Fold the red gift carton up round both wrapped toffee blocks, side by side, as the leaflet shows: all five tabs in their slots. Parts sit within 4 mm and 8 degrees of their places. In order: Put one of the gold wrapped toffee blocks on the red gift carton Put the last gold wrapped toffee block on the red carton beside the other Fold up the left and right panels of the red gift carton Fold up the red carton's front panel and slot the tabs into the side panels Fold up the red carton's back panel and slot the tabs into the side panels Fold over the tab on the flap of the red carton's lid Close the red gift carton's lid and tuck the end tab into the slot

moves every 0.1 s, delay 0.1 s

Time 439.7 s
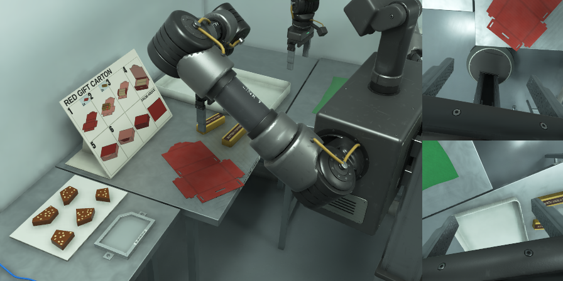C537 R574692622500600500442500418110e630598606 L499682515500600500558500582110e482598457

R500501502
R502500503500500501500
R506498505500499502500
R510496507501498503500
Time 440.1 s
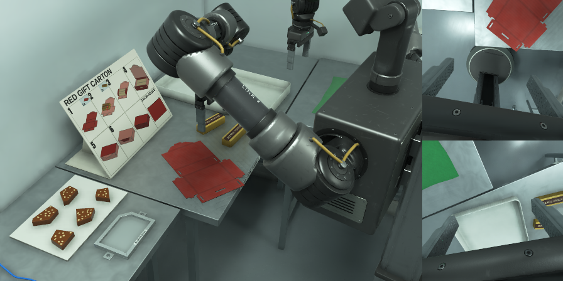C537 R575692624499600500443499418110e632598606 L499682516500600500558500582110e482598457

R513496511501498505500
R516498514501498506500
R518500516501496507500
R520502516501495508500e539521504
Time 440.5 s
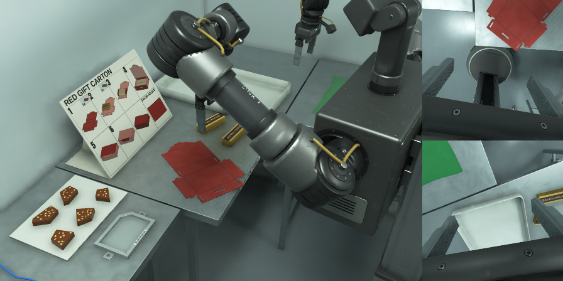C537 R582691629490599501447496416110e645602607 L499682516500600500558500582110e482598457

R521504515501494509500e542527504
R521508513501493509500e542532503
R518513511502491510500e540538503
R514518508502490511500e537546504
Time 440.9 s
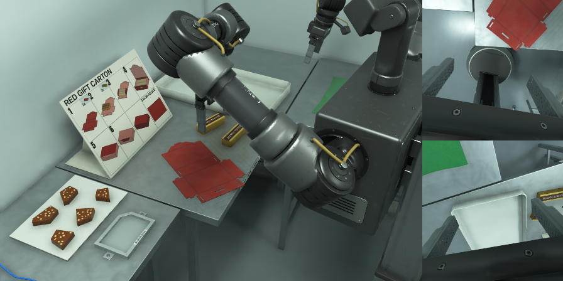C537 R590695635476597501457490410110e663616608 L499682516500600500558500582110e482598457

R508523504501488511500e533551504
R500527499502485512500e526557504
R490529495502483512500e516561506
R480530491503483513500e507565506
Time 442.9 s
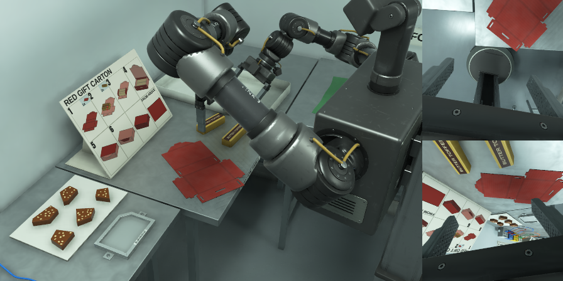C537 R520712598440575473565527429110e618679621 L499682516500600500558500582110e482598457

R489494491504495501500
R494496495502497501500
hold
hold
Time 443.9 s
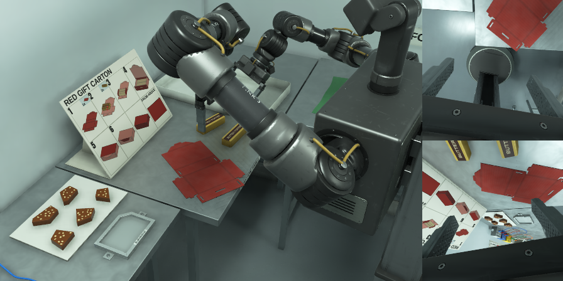C537 R517710596440575473569530434110e614679621 L499682516500600500558500582110e483598457

Re497505501 Le514494495
Re496506502 Le516495494
Re496507502 Le519496493
Re495507502 Le521496493
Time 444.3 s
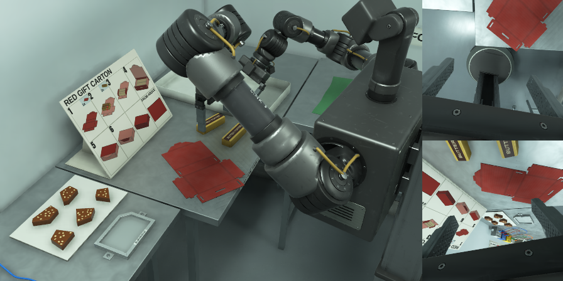C537 R517710596440575473569531434110e613681622 L499682516500600500558500582110e490596454

Re495508501 Le523497493
Re494508501 Le524499493
Re494508501 Le525501493
Re494508501 Le525502494
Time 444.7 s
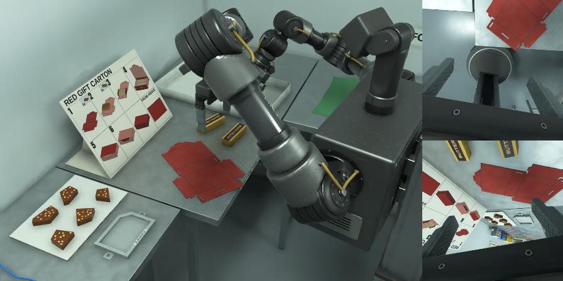C537 R517710596440575473569531434110e611685622 L499682516500600500558500582110e500596451

Re495506501 Le524504494
Re497504501 Le523506495
Re498502501 Le522508496
Re499502501 Le521509496
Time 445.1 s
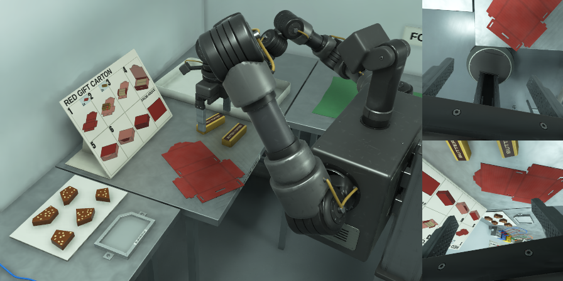C537 R517710596440575472569531434110e609687623 L499682516500600500558500582110e510598449

Re499502501 Le520510497
Re498502500 Le519511497
Re499502500 Le516511498
Re499501500 Le513510498
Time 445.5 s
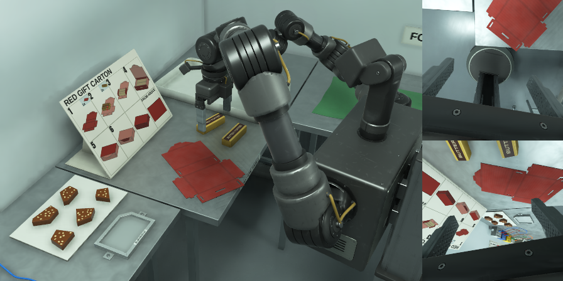C537 R517710596440575472569531434110e609688623 L499682516500600500558500582110e516602448

Re500501500 L500501499e510508499
R500501500e500501500 Le508506499
hold
Re500501500 Le503504500
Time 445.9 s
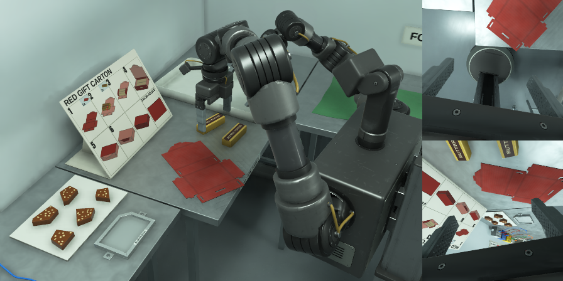C537 R517710596440575472569531434110e609688623 L499682516500600500558500582110e521605447

hold
hold
hold
hold
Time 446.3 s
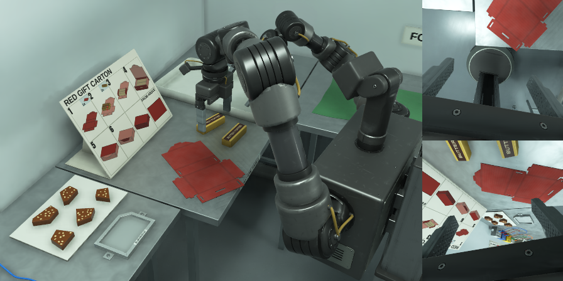C537 R517710596440575472569531434110e609688623 L499682516500600500558500582110e522606447

R500510500501499496460
R501521501502498492460e493493498
R500533502504497488460e490488497
R501541503505497485462e484486495
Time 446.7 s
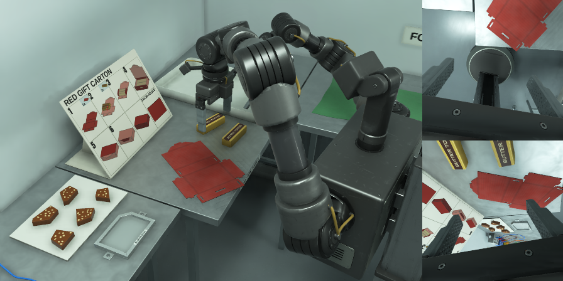C537 R517718597449582473573525437081e606686622 L499682516500600500558500582110e522606447

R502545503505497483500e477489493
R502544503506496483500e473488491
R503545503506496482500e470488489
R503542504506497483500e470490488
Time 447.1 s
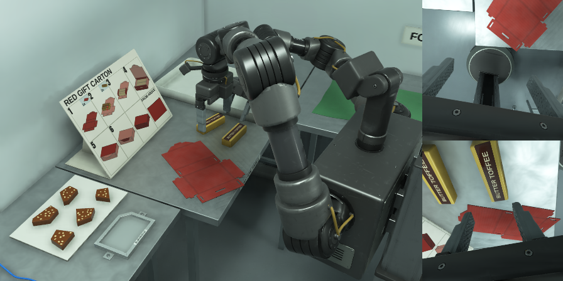C537 R518737598473594478581509443058e595681619 L499682516500600500558500582110e522606447

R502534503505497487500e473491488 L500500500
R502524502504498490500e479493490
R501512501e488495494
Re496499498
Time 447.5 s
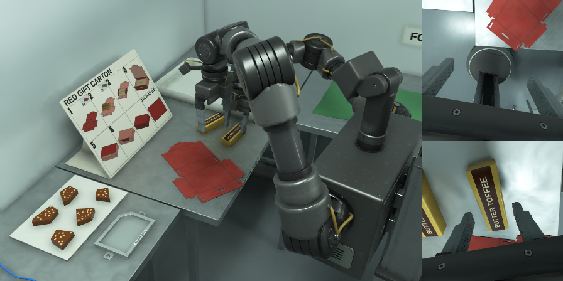C537 R518748599489598482584500445058e587678615 L499682516500600500558500582110e522606448

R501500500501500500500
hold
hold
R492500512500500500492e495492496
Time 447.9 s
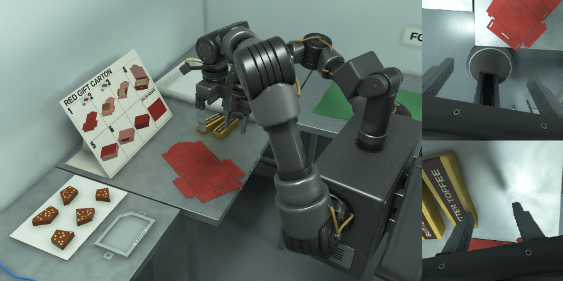C537 R519748599489598483584500445058e587678615 L499682516500600500558500582110e522606447

R486499523500501500500e488484491
R483498528e484482488
R484498526500502500500e483485487
R490498517e489491491
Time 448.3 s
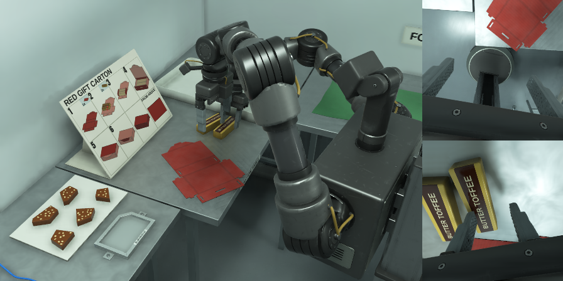C537 R512748610489598483583499444050e580672610 L499682516500600500558500582110e521606448

R496499506
hold
hold
R501505500
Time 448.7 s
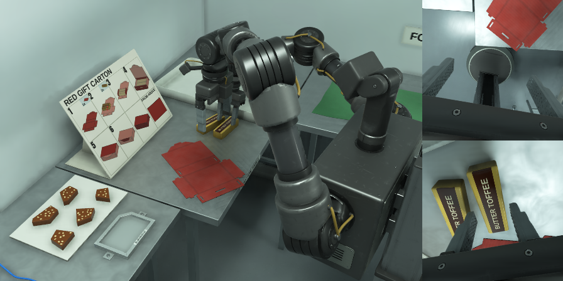C537 R511748611488598483582500443050e579671609 L499682516500600500558500582110e522606447

R501511500e503502502
R501513500e503502502
R500511500e501502501
R500509499
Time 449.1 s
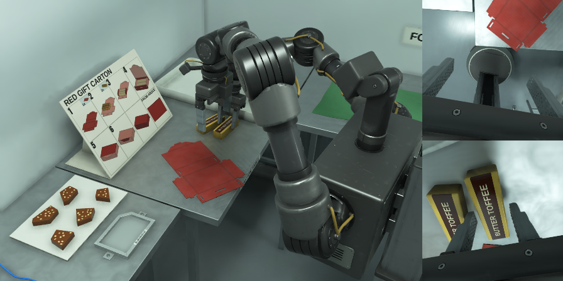C537 R511753611488598483582500443050e579672610 L499682516500600500558500582110e522606448

R500506499
hold
hold
hold
R500500500500500500478
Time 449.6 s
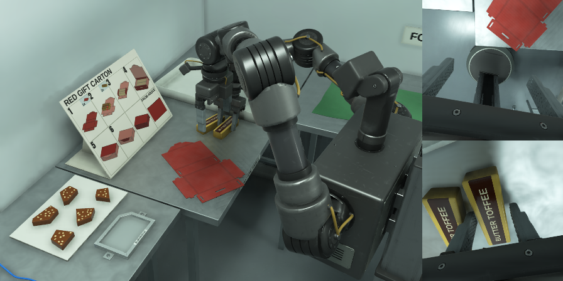C537 R511754611488598483582500443050e579673610 L499682516500600500558500582110e522606447

hold
hold
hold
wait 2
R500489500 L497504501500490501500
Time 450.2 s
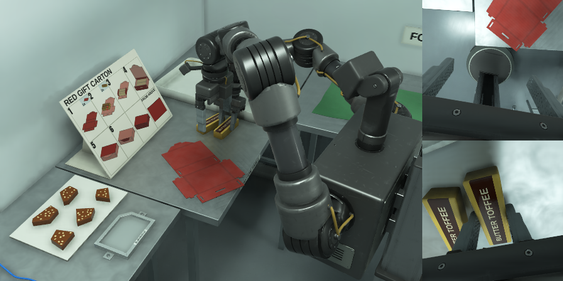C537 R511754611488598483582500443038e579673610 L499682516500600500558500582110e522606447

R500476500 L494509502501479502500
R500461500 L491515503501467503500
R499452497500501500500e503466489 L489519503501458504500e478512509
R496456485500503500500e501466488 L488520503501454505500e471517513
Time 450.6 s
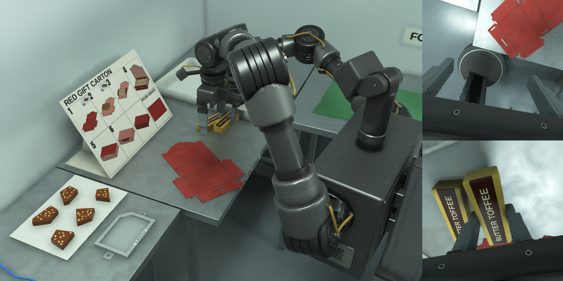C537 R511742611488598483582500443038e580663607 L496687517497600500524501597110e516609450

R491466472500505500500e499477489 L487520502500453505500e475517516
R487482460500507500500e496486491 L487520503499454504500
R485494453500509500500e492491491 L488521503498453504500
R485500450500510500500e488496490 L489520503498454504500
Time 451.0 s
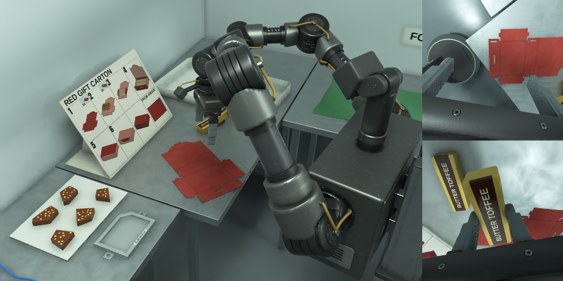C537 R507731598487598485577500436038e578656603 L491695518492600495456501590110e507616458

R484501450499510500500e485500489 L490520502497454504500
R484501450499510500500e482501487 L490520502496454503500
R484501450500510500500 L490521503496453503500e494519526
R485501449500509500500 L491521503495453502500e495519523
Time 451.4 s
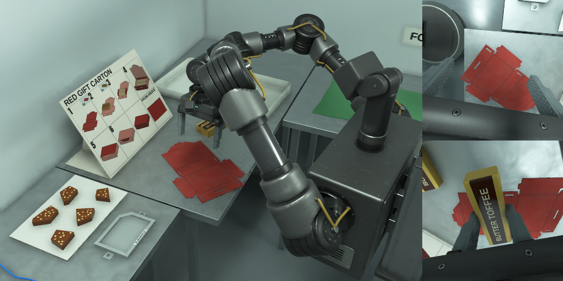C537 R500731577484598487566500425038e570656597 L486704520494599484409501541110e504624469

R485501449499509500500 L491520502495453501500e493520521
R485502450499510500500 L491520502496454500500e489522517
R485506454500509500500 L491520504496454499500e488521513
R490513469500506501500 L492520504496453498500e483522509
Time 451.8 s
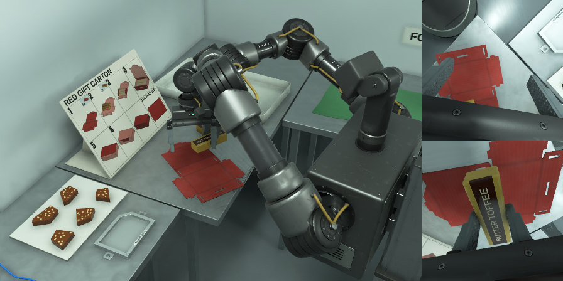C537 R493733555483598489555500416038e559657587 L483713521507597477404501472110e500633477

R496518486 L492520505496454498500e478523502
R500513497 L493520507497454497500e473523495
R501504501500500500500 L492520508497453497500e468525488
L491520506498453496500e463526480
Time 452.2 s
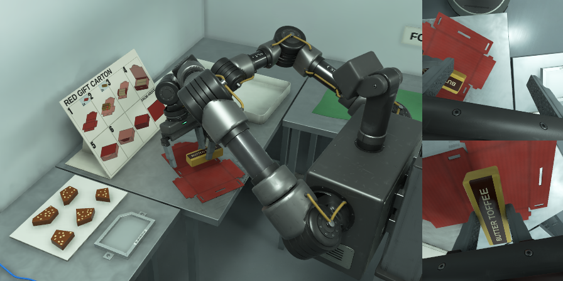C537 R491739549482598489552500414038e557660586 L479722524526595483445500417110e488644476

R500499499 L491520506499454496500e462527473
L490520508500454496500
L490519509501454496500
L490521508501458496500
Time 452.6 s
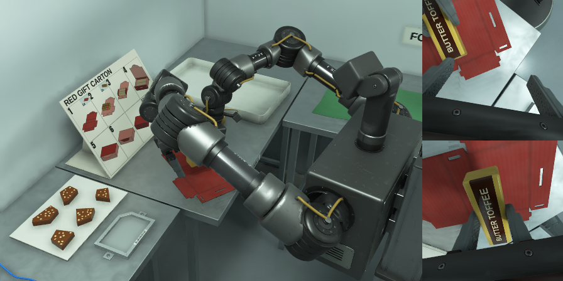C537 R491738549482598490551500414038e557660586 L475731527536593504511500401110e472657463

L491523506501466496500
L495524504501479498500
L499523502501491499500
L501514501
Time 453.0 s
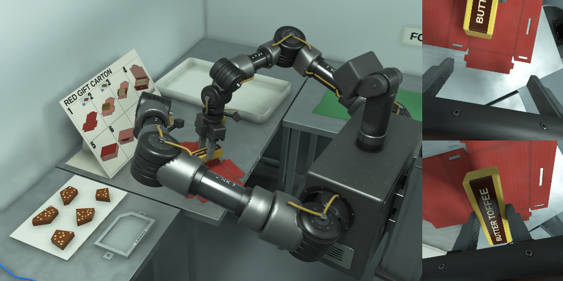C537 R491738549482598490551500414038e557660586 L472739529535591520550500413110e465668455

hold
hold
hold
hold
R500507500
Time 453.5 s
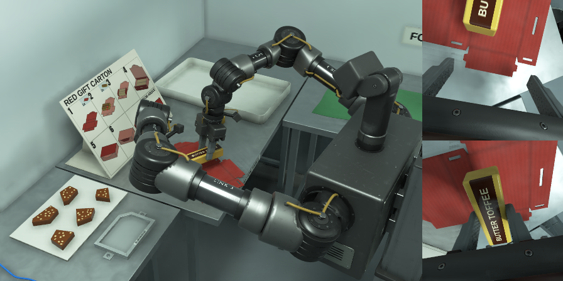C537 R491738549482598490551500414038e557660586 L472743529535591521551500414110e464671454

R500515500
R500524500
R500528500
R500525500
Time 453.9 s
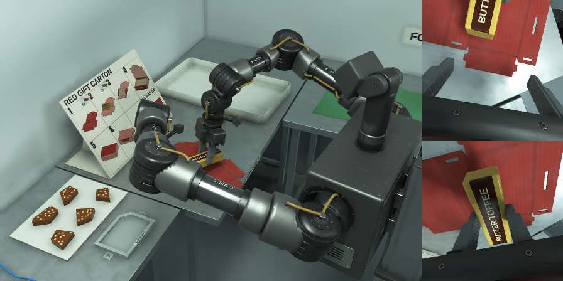C537 R491746549482598490551500414038e555667588 L472743529535591521551500414110e464671454

R500518500
R500511500
R500506499500500500518
R500502499
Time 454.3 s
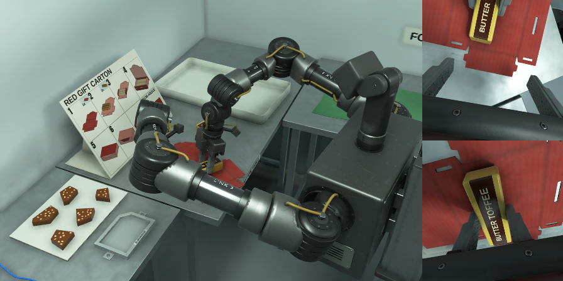C537 R491754549482598490551500414038e554671588 L472743529535591521551500414110e464671454

hold
hold
hold
hold
R500489500
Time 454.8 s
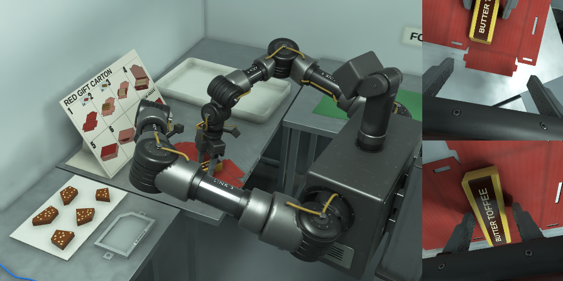C537 R491754549482598489551500414056e554671588 L472743529535591521551500414110e464671454

R500476501
R501462506500500500505
R502457514500499500500e513471501
R503469530500497500500e516477507
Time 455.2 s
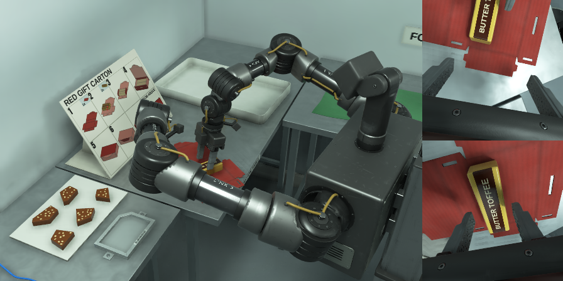C537 R491745550482598489552500414056e556665588 L472743529535591521551500414110e464671454

R504486545500495499497 L500500500
R504496553500495499500
R504499555500495500500
R504499554500495500500
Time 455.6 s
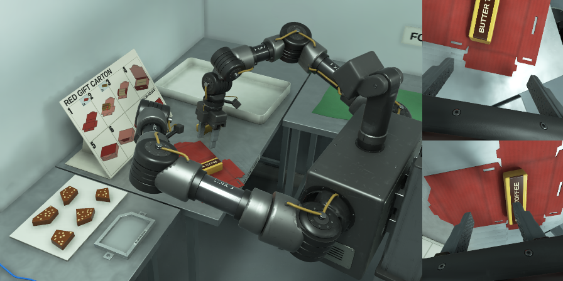C537 R493736570483598488557500418058e565660595 L472743529535591521551500414110e464671454

R504499553500494500500
R504499553500494500500
R504499554501495500500
R504499554501495501500
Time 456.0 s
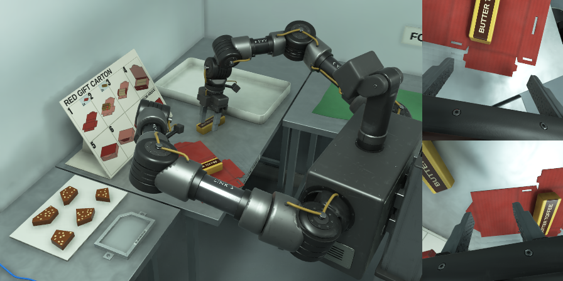C537 R495736593485598486564499423058e568661598 L472743529535591521551500414110e464671454

R504502552501495501500
R504513547501495500500e491510496
R503523538500496500500
R501528522
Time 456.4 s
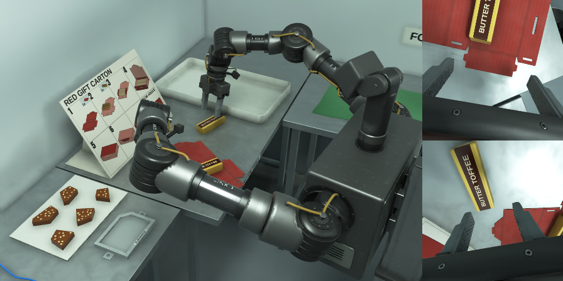C537 R497739614485598485570500428058e564665597 L472743529535591521551500414110e464671454

R500527508
R500517501501500500500
hold
hold
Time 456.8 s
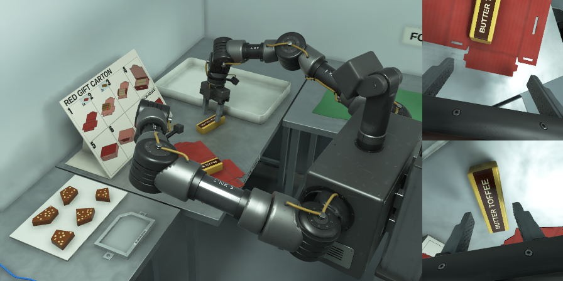C537 R497748618485598485571500429058e564670598 L472743530535591521551500414110e464671454

hold
R500505499500501500503
R500511499
R500513499
